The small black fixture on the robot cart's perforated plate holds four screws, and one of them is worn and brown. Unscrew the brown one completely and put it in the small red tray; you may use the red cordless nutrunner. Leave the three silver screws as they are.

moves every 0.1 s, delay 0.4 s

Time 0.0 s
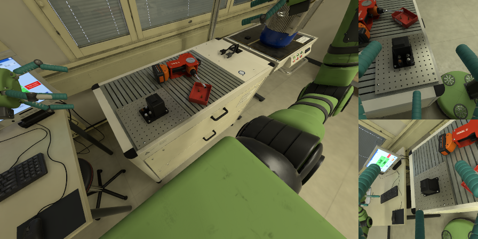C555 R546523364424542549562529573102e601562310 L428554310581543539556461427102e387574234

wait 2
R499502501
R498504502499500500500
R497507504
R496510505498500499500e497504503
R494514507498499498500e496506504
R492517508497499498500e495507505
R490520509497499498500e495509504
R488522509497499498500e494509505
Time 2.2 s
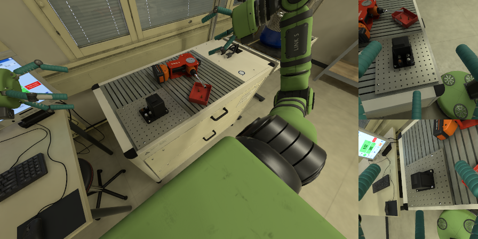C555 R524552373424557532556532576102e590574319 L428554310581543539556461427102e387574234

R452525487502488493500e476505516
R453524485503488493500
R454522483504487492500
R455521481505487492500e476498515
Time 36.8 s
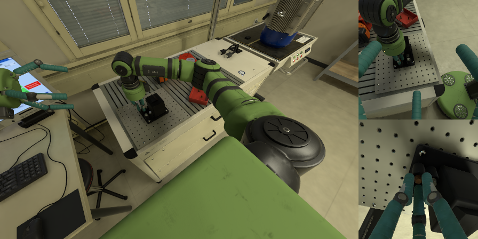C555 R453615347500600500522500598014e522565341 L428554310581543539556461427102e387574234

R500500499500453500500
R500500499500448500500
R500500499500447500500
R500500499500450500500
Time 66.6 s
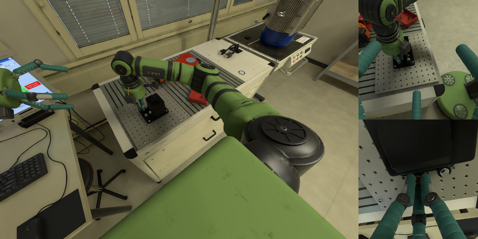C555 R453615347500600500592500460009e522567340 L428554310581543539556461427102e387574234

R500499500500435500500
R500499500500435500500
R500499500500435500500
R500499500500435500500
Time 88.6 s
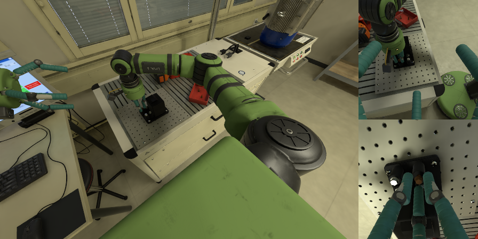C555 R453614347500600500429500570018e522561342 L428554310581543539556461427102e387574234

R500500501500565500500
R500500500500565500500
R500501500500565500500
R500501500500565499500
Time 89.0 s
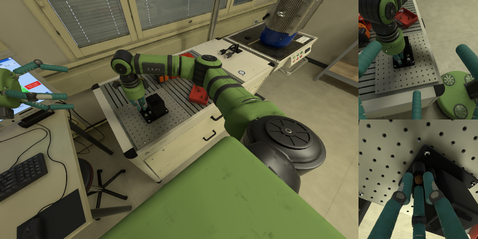C555 R453614347500600500501500600018e522562342 L428554310581543539556461427102e387574234

R500500500500565499500
R500500500500566500500
R500500500500566500500
R500501500500565500500
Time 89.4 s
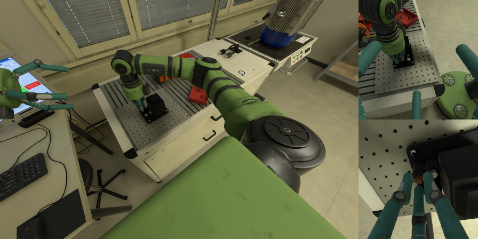C555 R453614347500600500573500569018e522564341 L428554310581543539556461427102e387574234

R500500501500565500500
R500500500500565500500
R500500500500561500500
R500501500500543500500
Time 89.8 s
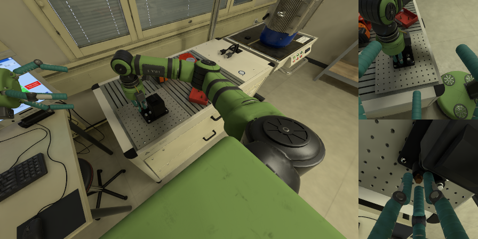C555 R453614347500600500600500495018e522566341 L428554310581543539556461427102e387574234

R500500500500518500482
R500500500500484500500
R500499500500457500500
R500499500500441500500
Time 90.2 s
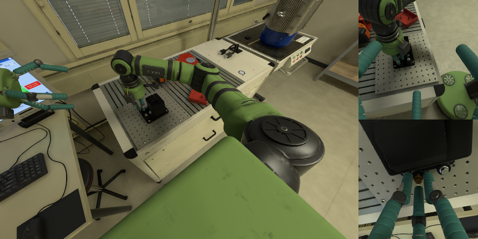C555 R453614347500600500568500427018e522568340 L428554310581543539556461427102e387574234

R500499500500436500500
R500499500500435500500
R500499500500435500500
R500499500500435500500
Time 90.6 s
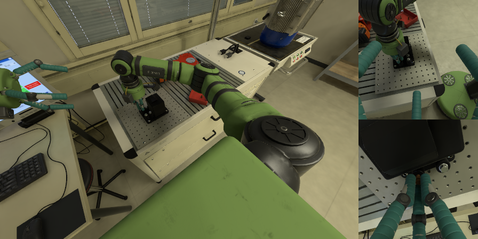C555 R453614347500600500582500443009e522567340 L428554310581543539556461427102e387574234

R500499500500435500500
R500499500500435500500
R500499500500435500500
R500499500500435500500
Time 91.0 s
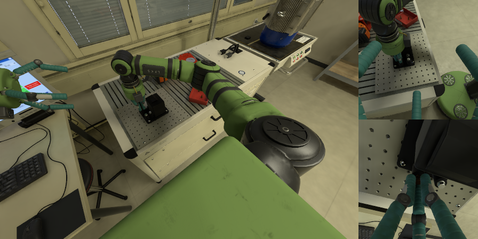C555 R453614347500600500598500519009e522565341 L428554310581543539556461427102e387574234

R500499500500435500500
R500498500500434500500
R500498500500434500500
R500498500500435500500
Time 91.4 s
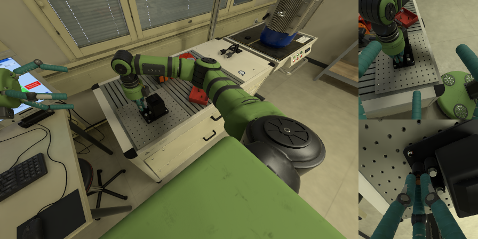C555 R453614347500600500554500584009e522563341 L428554310581543539556461427102e387574234

R500498500500435500500
R500498500500435500500
R500498500500435500500
R500498500500435501500
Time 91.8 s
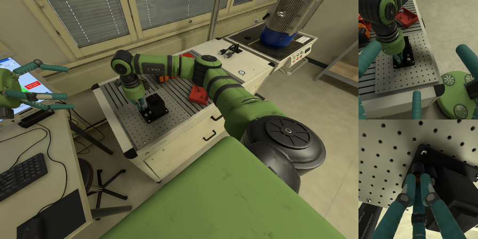C555 R453614347500600500477500597009e522561341 L428554310581543539556461427102e387574234

R500498500500435501500
R500498500500435500500
R500498500500435500500
R500498500500435500500
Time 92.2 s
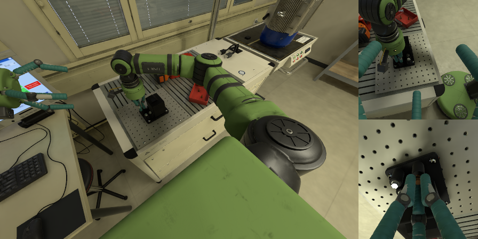C555 R453614347500600500414500551009e523560342 L428554310581543539556461427102e387574234

R500498500500434500500
R500497499500434500500
R500497499500438500500
R500497499500457500500
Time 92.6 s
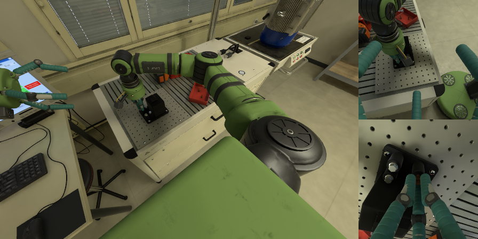C555 R453614347500600500404500473009e523559342 L428554310581543539556461427102e387574234

hold
hold
hold
hold
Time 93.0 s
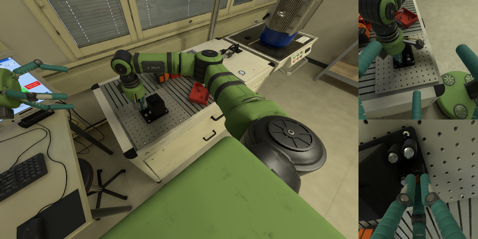C555 R453614347500600500450500413009e523558342 L428554310581543539556461427102e387574234

R500499499
hold
hold
hold
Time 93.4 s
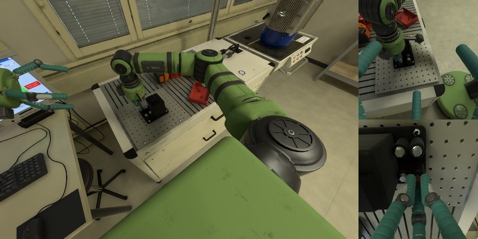C555 R453614347500600500460500408009e523558342 L428554310581543539556461427102e387574234

R500499500500522500515
R500498500500544500509
R501499500500560500500
R501500500500564500500
R501501500500565500500
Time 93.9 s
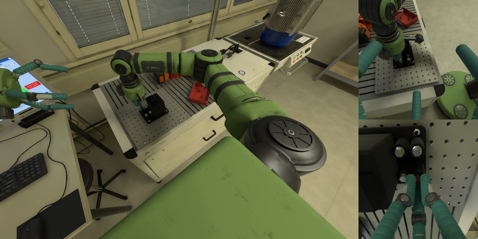C555 R453614347500600500454500411012e522558342 L428554310581543539556461427102e387574234

R501500500500565500500
R500500499500565500500
R500500500500565500500
R500501500500565500500
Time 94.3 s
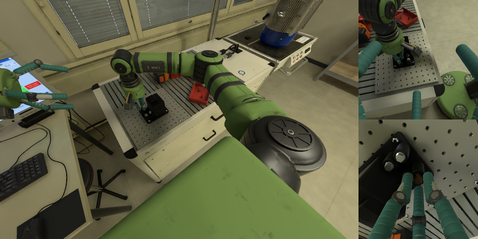C555 R453613347500600500405500467018e523559342 L428554310581543539556461427102e387574234

R500501500500565500500
R500500500500565500500
R500500500500565500500
R500500500500565500500
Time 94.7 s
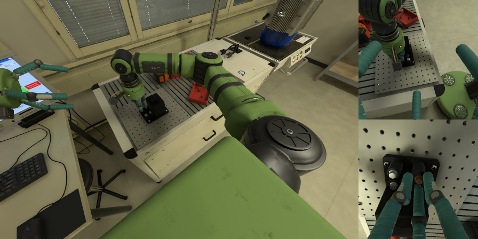C555 R453613347500600500411500545018e523560342 L428554310581543539556461427102e387574234

R500500500500566500500
R500500500500565500500
R500501500500565500500
R500501500500565500500
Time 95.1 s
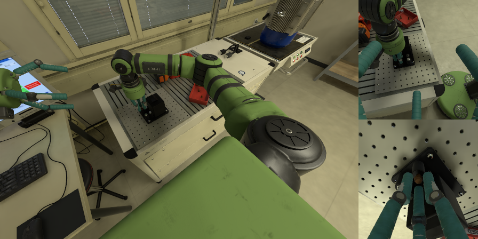C555 R453614347500600500471500596018e523562342 L428554310581543539556461427102e387574234

R499500500500565500500
R499500500500565500500
R500500500500565500500
R500500500500565500500
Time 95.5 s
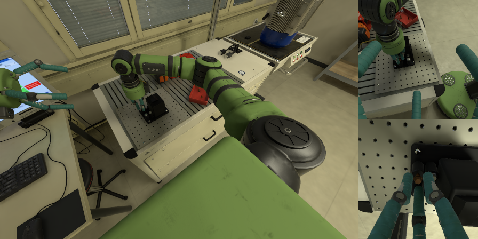C555 R453614347500600500549500587018e523563341 L428554310581543539556461427102e387574234

R500500500500565500500
R500501500500565500500
R501500500500565500500
R500500500499565500500
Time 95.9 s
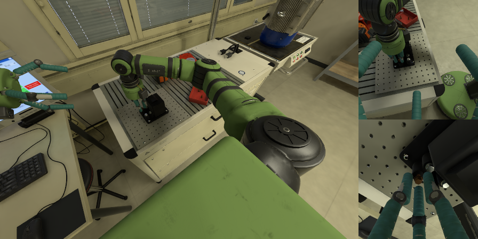C555 R453614347500600500597500525018e522565341 L428554310581543539556461427102e387574234

R500500500499562500500
R500501501500543500500
R500500500500518500482
R500500500500484500500
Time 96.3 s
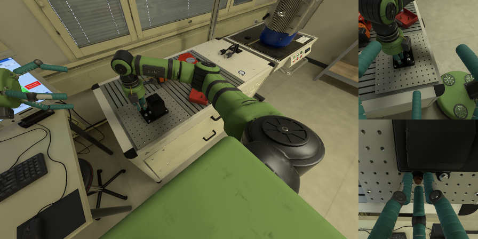C555 R453614347500600500585500448018e522567340 L428554310581543539556461427102e387574234

R500500499500457500500
R500500500500441500500
R500500500500436500500
R500500500500435500500
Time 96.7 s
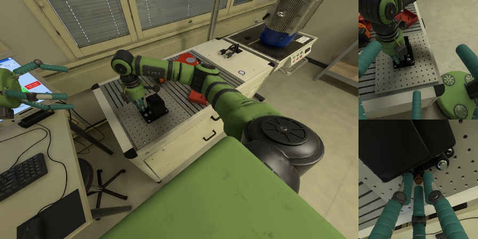C555 R453614347500600500565500424010e522568340 L428554310581543539556461427102e387574234

R500499500500435500500
R500499500500435500500
R500499499500435500500
R500499499500435500500
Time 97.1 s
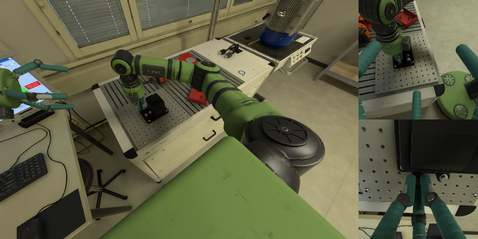C555 R453614347500600500599500489009e522566341 L428554310581543539556461427102e387574234

R500499500500435500500
R500499500500435500500
R500499500500435500500
R500499500500435500500
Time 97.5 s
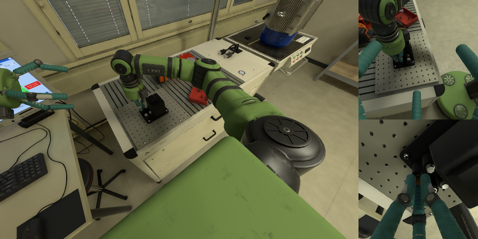C555 R453614347500600500577500564009e522564341 L428554310581543539556461427102e387574234

R500499500500434500500
R500498500500434500500
R500498500500435500500
R500498500500435500500
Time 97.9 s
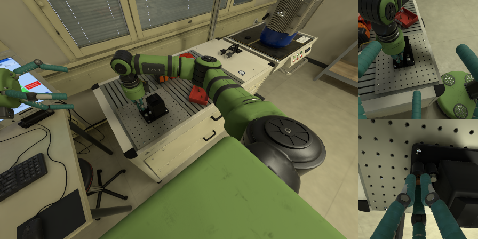C555 R453614347500600500507500600009e522562341 L428554310581543539556461427102e387574234

R500498500500435500500
R500498500500435500500
R500498500500435500500
R500498500500435500500
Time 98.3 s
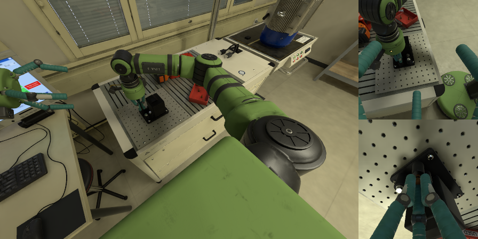C555 R453614347500600500433500574009e523561342 L428554310581543539556461427102e387574234

R500498500500435500500
R500498500500435500500
R500498500500435500500
R500498500500435500500
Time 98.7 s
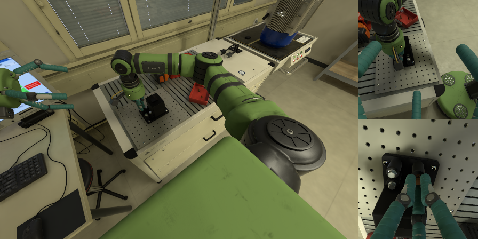C555 R453614347500600500400500503009e523559342 L428554310581543539556461427102e387574234

R500498500500438500500
R500498500500457500500
R500498500500478500500
hold
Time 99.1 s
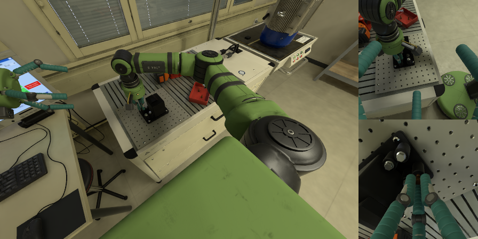C555 R453614347500600500429500430009e523558342 L428554310581543539556461427102e387574234

hold
hold
R500500500
hold
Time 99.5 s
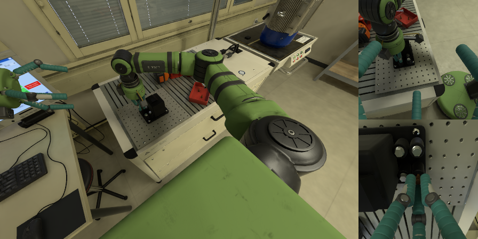C555 R453614347500600500460500408009e523558342 L428554310581543539556461427102e387574234

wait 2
R500499500500522500514
R500498500500545500509
R500499500500561500500
R500500499500564500500
R500501499500565500500
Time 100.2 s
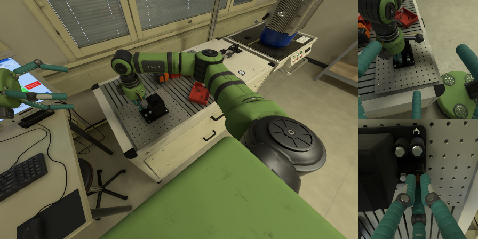C555 R453614347500600500454500411011e523558342 L428554310581543539556461427102e387574234

R500500500500565500500
R500500500500565500500
R500500500500565500500
R500501500500565500500
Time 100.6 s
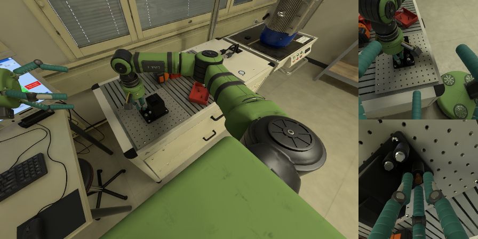C555 R453613347500600500405500468018e523559342 L428554310581543539556461427102e387574234

R500501500500565500500
R500500500500565500500
R500500500500565500500
R500500500500565500500
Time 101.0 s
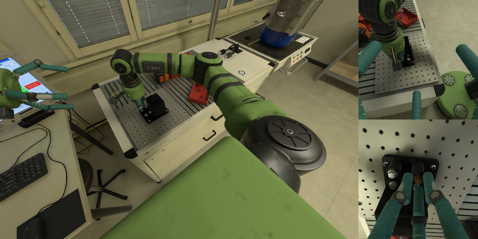C555 R453613347500600500411500546018e523560342 L428554310581543539556461427102e387574234

R500501500500565500500
R500500500500565500500
R500500500500565500500
R500500500500565500500
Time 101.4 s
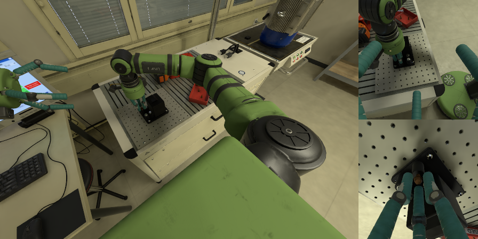C555 R453613347500600500471500596018e522561342 L428554310581543539556461427102e387574234

R500500500500565500500
R500500500500565500500
R501500500500565500500
R500500500500565500500
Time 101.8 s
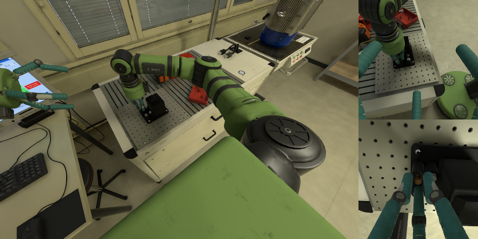C555 R453613347500600500549500587018e522563341 L428554310581543539556461427102e387574234

R500500500500565500500
R500500500500565500500
R500500500500565500500
R500500500500565500500
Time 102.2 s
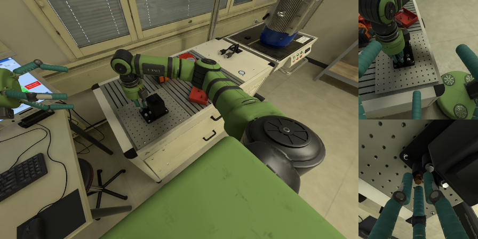C555 R453613347500600500597500525018e522565341 L428554310581543539556461427102e387574234

R500500500500562500500
R500501500500543500500
R500501500500518500482
R500500499500484500500
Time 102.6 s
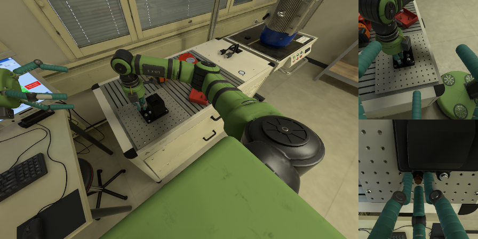C555 R453613347500600500585500448018e522567340 L428554310581543539556461427102e387574234

R500499499500457500500
R500499500500441500500
R500499500500436500500
R500499500500435500500
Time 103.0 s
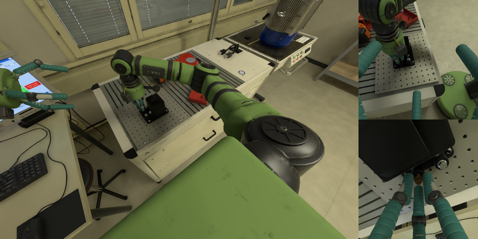C555 R453614347500600500565500424010e522568340 L428554310581543539556461427102e387574234

R500499500500435500500
R500499500500435500500
R500499500500435500500
R500499499500435500500
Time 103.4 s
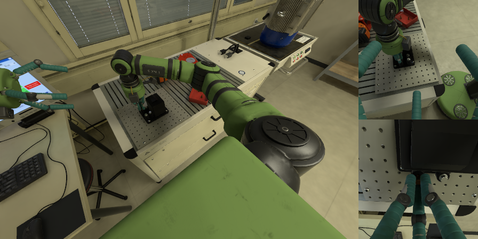C555 R453614347500600500599500489009e522566341 L428554310581543539556461427102e387574234

R500499499500435500500
R500499500500435500500
R500499500500435500500
R500499500500435500500
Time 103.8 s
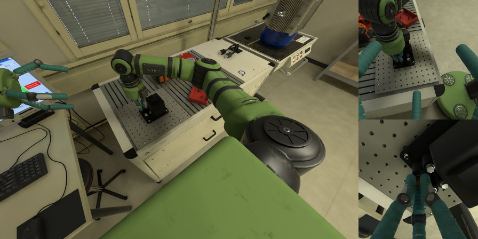C555 R453614347500600500577500564009e522564341 L428554310581543539556461427102e387574234

R500499500500435500500
R500499500500434500500
R500499500500434500500
R500499500500435500500
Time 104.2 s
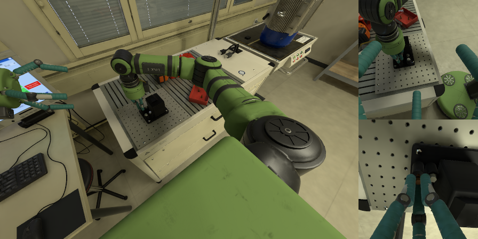C555 R453614347500600500507500600009e522562342 L428554310581543539556461427102e387574234

R500499500500435500500
R500498500500435500500
R500498500500435500500
R500498500500435500500
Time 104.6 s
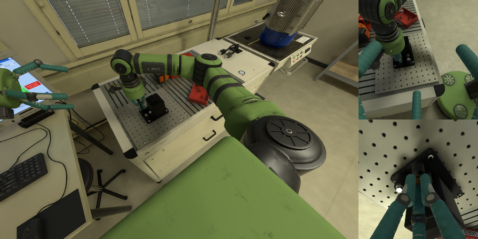C555 R453614347500600500433500574009e522561342 L428554310581543539556461427102e387574234

R500498500500435500500
R500498500500435500500
R500498500500435500500
R500498500500435500500
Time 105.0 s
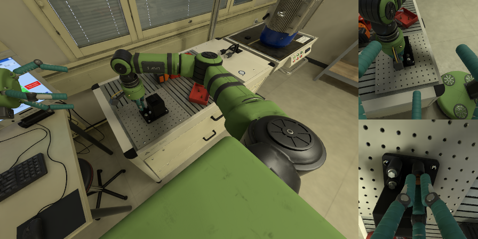C555 R453614347500600500400500503009e523559342 L428554310581543539556461427102e387574234

R500498500500438500500
R500498500500457500500
R500498500500478500500
hold
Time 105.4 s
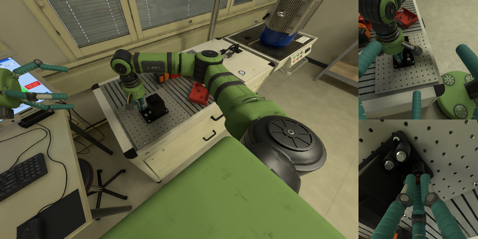C555 R453613347500600500429500430009e523558342 L428554310581543539556461427102e387574234

hold
hold
R500498500500522500514
R500498500500545500509
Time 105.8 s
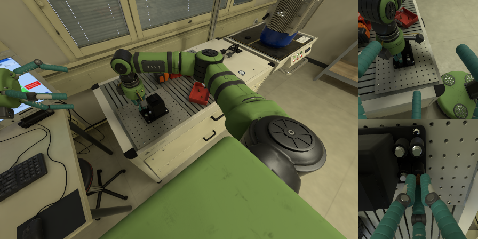C555 R453613347500600500460500408009e523558342 L428554310581543539556461427102e387574234

R500499499500561500500
R500501499500564500500
R500501499500565500500
R500501499500565500500
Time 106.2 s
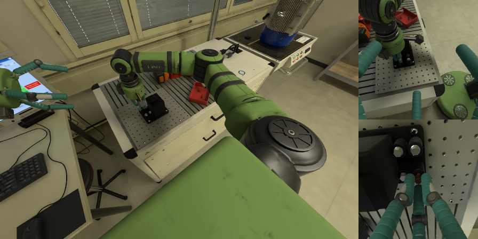C555 R453613347500600500440500420018e523558342 L428554310581543539556461427102e387574234

R500500500500565500500
R500500500500565500500
R501501500500565500500
R500501500500565500500
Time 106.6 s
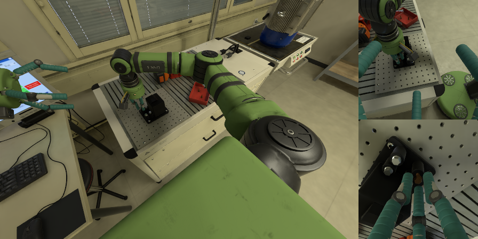C555 R453613347500600500401500487018e523559342 L428554310581543539556461427102e387574234

R500500500500565500500
R500499500500565500500
R500500500500565500500
R500501500500565500500
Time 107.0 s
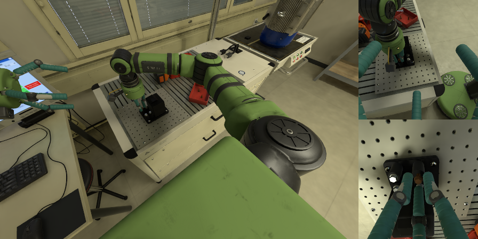C555 R453613347500600500422500562018e522560342 L428554310581543539556461427102e387574234

R500501500500565500500
R500501500500565500500
R500500500500565500500
R500500500500565500500
